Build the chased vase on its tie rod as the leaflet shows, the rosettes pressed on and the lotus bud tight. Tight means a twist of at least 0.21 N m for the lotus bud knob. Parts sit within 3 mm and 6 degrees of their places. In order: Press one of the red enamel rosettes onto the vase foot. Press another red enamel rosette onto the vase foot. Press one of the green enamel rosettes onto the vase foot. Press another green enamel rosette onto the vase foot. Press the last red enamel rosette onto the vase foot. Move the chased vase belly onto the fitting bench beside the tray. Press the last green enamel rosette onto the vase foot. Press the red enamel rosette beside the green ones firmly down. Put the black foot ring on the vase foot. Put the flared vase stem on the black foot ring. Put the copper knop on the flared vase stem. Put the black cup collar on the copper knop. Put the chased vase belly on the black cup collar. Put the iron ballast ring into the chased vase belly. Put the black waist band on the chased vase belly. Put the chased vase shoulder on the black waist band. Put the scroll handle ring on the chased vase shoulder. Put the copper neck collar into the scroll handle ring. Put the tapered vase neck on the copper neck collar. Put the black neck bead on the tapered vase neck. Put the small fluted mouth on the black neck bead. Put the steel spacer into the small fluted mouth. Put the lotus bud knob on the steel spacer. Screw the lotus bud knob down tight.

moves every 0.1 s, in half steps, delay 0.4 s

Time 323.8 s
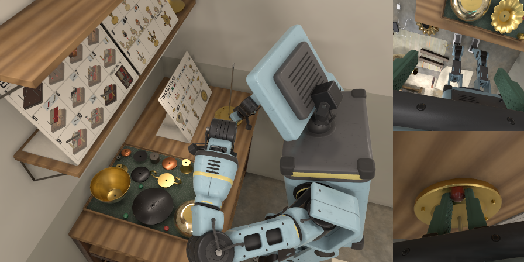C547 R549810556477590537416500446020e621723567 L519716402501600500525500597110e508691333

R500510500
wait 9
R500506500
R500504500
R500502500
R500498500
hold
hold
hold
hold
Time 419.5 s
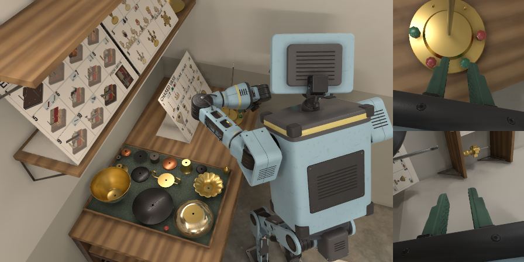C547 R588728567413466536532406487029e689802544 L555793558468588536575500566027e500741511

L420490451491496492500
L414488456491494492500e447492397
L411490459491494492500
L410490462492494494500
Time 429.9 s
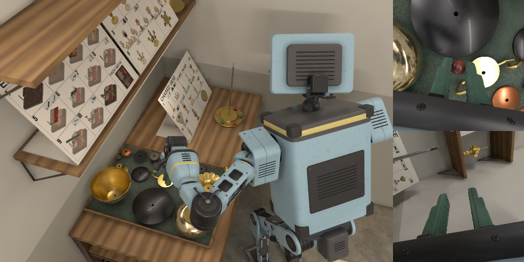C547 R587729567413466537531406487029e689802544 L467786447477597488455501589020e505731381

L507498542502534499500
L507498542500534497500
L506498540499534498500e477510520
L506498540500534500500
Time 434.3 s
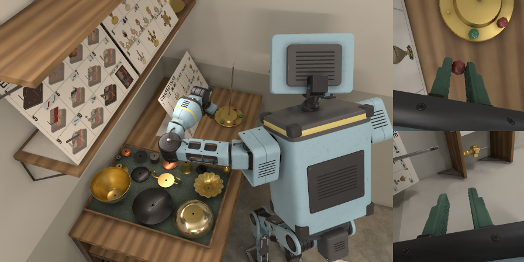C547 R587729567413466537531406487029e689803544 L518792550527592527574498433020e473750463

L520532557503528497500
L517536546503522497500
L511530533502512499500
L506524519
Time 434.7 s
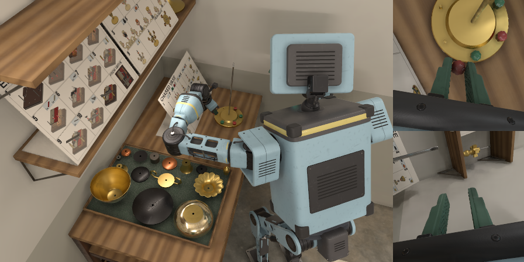C547 R587728567413466537531406487029e689802544 L524797564538590523552499415020e478754478

L502514509
L501504502
hold
hold
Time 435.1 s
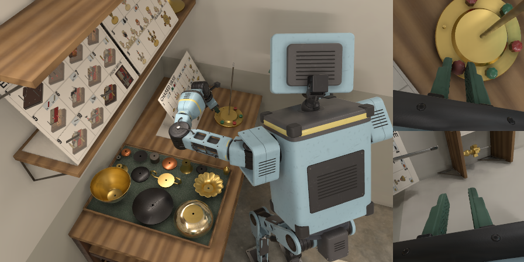C547 R587729567413466537531406487029e689802544 L526804572542589519543499410020e483758487

hold
L500504500
L500510500
L500512500
L500512500
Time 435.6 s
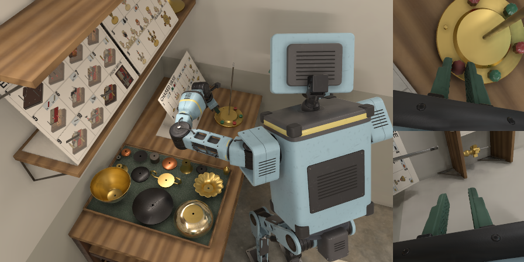C547 R587729567413466537531406487029e689802544 L526804572541589519543500410020e483759487

L500512500
L500512500
L500508500
hold
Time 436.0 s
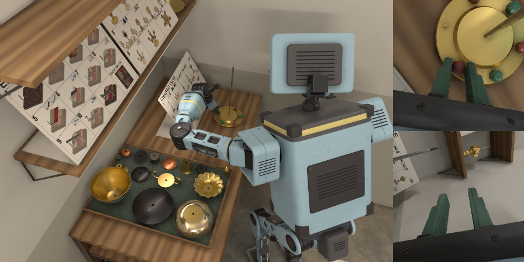C547 R587729567413466537531406487029e689802544 L526807572541589519543500410020e483760487

hold
hold
L500502500
L500506500
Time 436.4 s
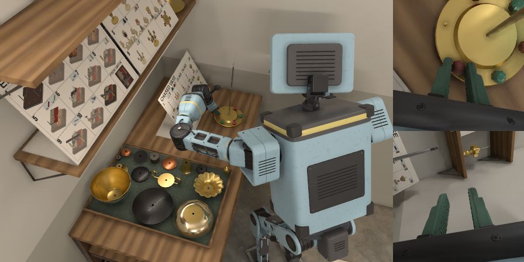C547 R587729567413466537531406487029e689802544 L527808572541589519543500410020e483760487

L500508500
L500508500
L499508498
L500506500
L498504501
L498506501
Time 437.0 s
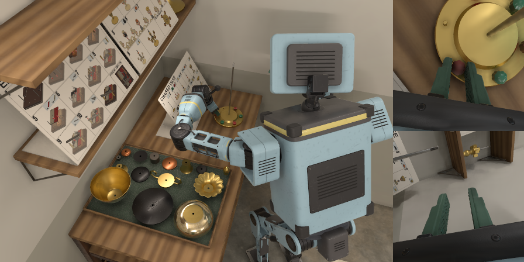C547 R587728567413466537531406487029e689802544 L527809572542589519543500410020e484761487

hold
L499506498
hold
L499508498
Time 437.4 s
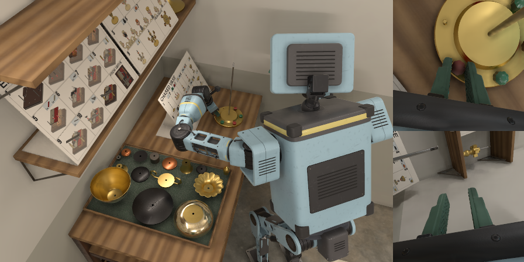C547 R587728567413466537531406487029e689802544 L527810572542589519543499410020e484761487

L499510498
L499512498499500498500
hold
L500514500
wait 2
L499514498500502500500
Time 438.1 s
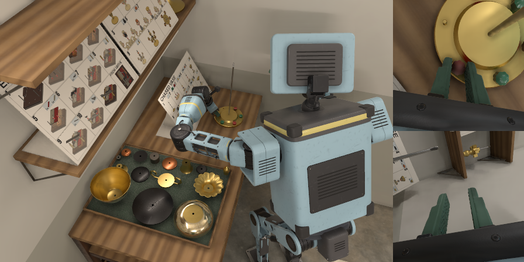C547 R588728567413466536531406487029e689802544 L527810572543588520543499410020e484762486

L498502501500500500500
hold
hold
hold
hold
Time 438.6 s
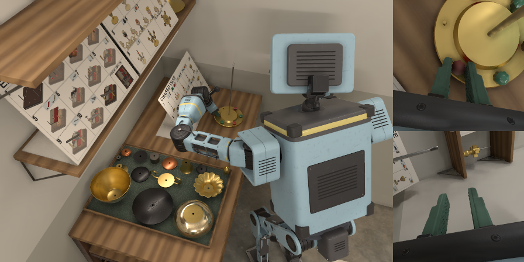C547 R588729567413466537531406487029e689802544 L527810572543588520543499410020e484762486

L500500503
hold
L500498503
hold
hold
hold
hold
hold
hold
hold
hold
L500496503
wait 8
L500494500
hold
hold
hold
hold
hold
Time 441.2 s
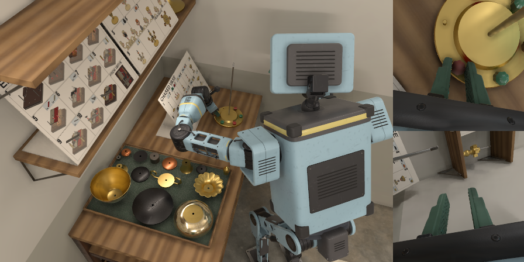C547 R587729567413466537531406487029e689802544 L527810572543588520543499410020e484762486

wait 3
L500496500
L500502500500500500515
L500508500500500500507
L500504500
L499488498
L496472495
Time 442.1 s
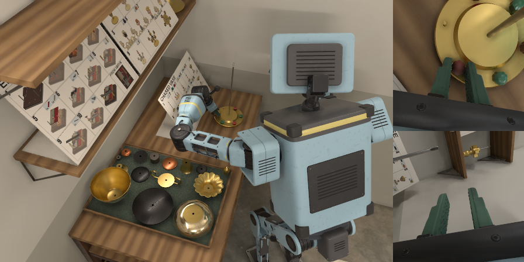C547 R587728567413466536531406487029e689802544 L527810572543588520543500410030e484762486

L495454486
L493444474498498501500
L486444457497488503500
L475454442497476505500
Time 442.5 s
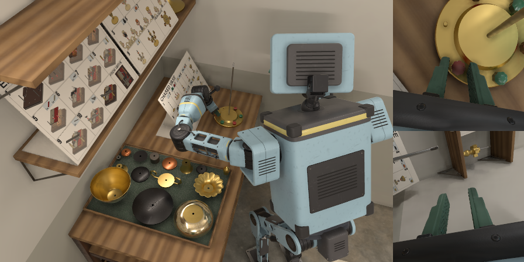C547 R587729567413466537531406487029e689802544 L526807572543588520543500410027e483761486

L466462428495470507500
L463466421494468508500e468466419
L460472421492468509500
L457476421491470508500
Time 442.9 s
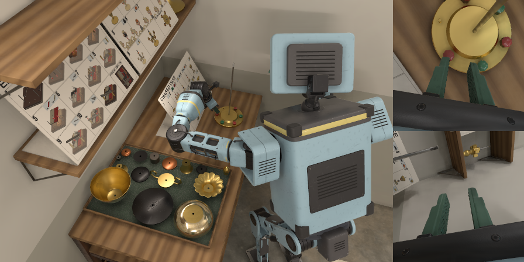C547 R587729567413466536531406487029e689802544 L523796563539589523551500414027e478756477

L453478419488470508500
L451480418488470508500
L448482420488472508500
L446484420488472508500
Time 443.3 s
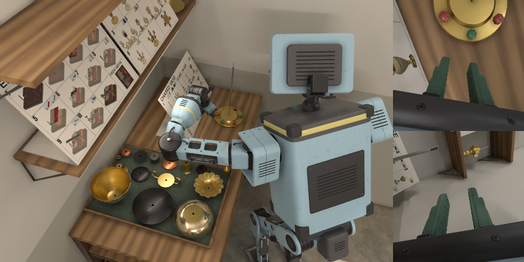C547 R587729567413466536531406487029e689802544 L515789546527593526570500429027e472749459

L444486421488472508500
L442486425489472509500
L439486431491472508500
L436486434492474507500
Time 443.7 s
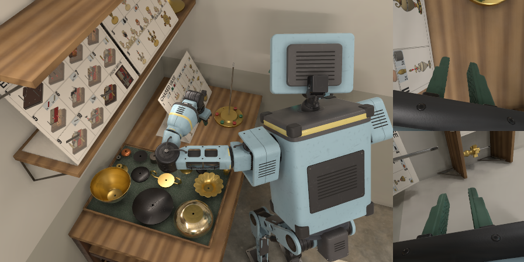C547 R587729567413466536531406487029e689802544 L503785528515596523585499447027e471744442

L431486433494476508500
L429486435494476508505
L429488437494474508500
L426488437492474509497e520492450
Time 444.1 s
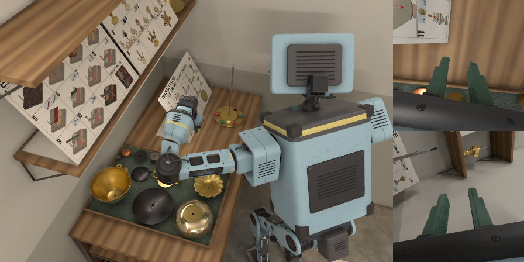C547 R587729567413466536531406487029e689802544 L490782512505598519594502465027e474740426

L425488438492474509500
L425490438494474508500
L425492438494476508500
L426494437494474508500e518496469
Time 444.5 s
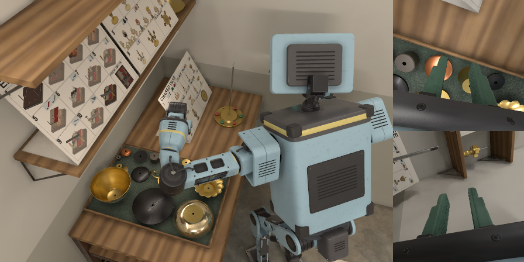C547 R587729567413466536531406487029e689802544 L477780500497599516598506481032e478737416

L428498436492472509500
L429502435491472511500
L431504433491470511505
L431502433491470511503
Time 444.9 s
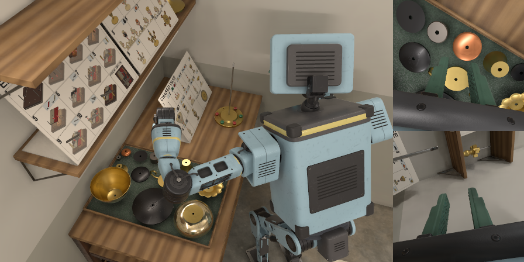C547 R587728567413466536531406487029e689802544 L458777484488599509599512503029e483735405

L430504436491470511500e506498489
L432506438491470511500
L440508444492474509500
L449510451491478508500
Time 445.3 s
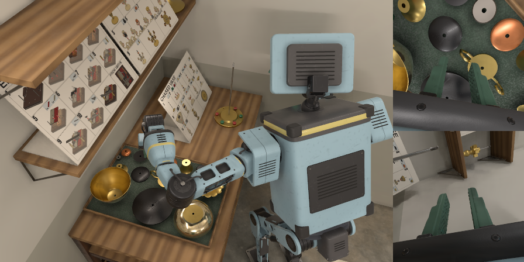C547 R587729567413466537531406487029e689802544 L443778469480598499595520523032e486733400

L464506465495484507500
L476504479497490505500
L487500488497494503500
hold
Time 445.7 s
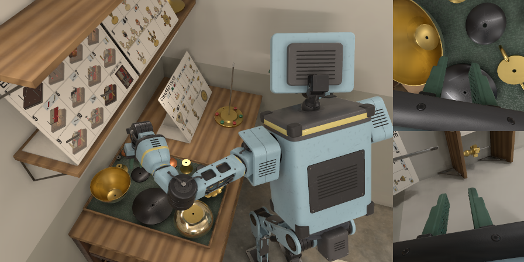C547 R587729567413466537531406487029e689802543 L431779458475596489588527539032e487733399

hold
hold
L500502500
L498508501
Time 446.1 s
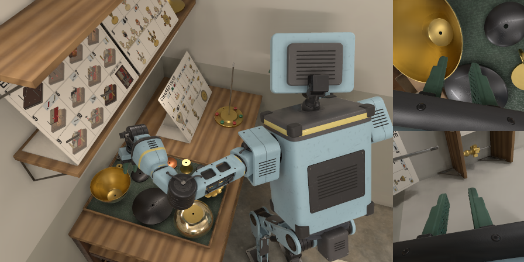C547 R587729567413466537531406487029e689802543 L427780454474595485584531544032e487732400

L498510501
L497510500
L497510500
L497512500501500502503
L497512500
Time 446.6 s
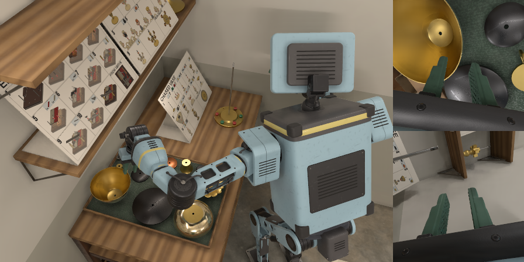C547 R587729567413466537531406487029e689802543 L426781454473595485584531544032e487732400

L497510500
L497510500500500500495
L497512500
L497512500500500500496
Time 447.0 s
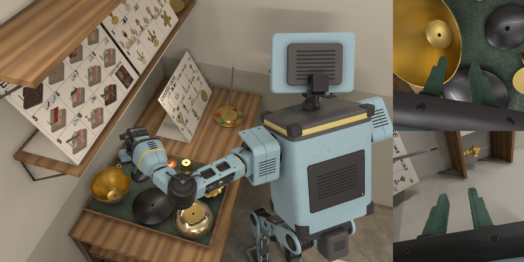C547 R587729567413466537531406487029e689802543 L426784454473595485584531544035e487732400

L497510500
L496510498e498508501
L496512498
L497512500
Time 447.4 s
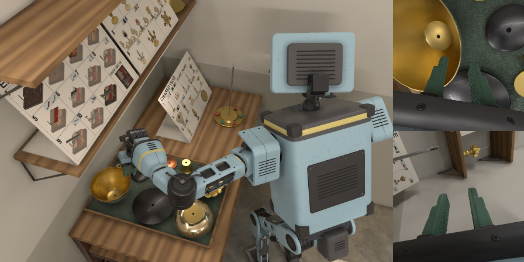C547 R587729567413466537531406487029e689802543 L425786454473595485584531544028e487732400

L499510498500500500497
L499510498
L497510497
L496512498
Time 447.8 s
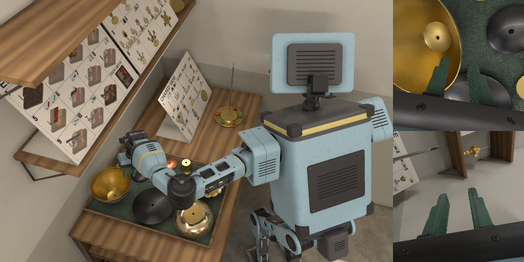C547 R587729567413466537531406487029e689802543 L424788454473595485584531544028e486733400

L497512500
L497510500
L497510500500500500503
L497510500500500500503
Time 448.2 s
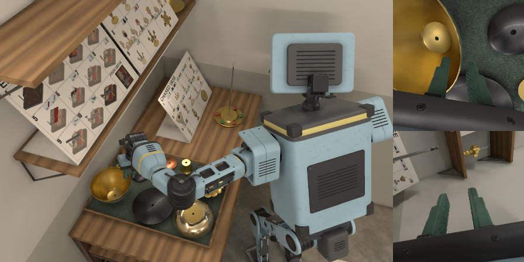C547 R587729567413466537531406487029e689802543 L424791453473595485584531544025e486733400

L496510498500500500503
L497510497500500500494
L497510497
L499508498
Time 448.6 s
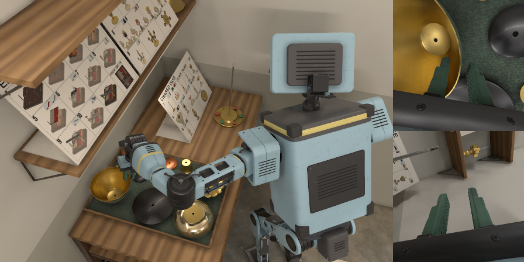C547 R587729567413466537531406487029e689802543 L423793453473595485584531544028e486733401

L497504500
hold
L500500500
hold
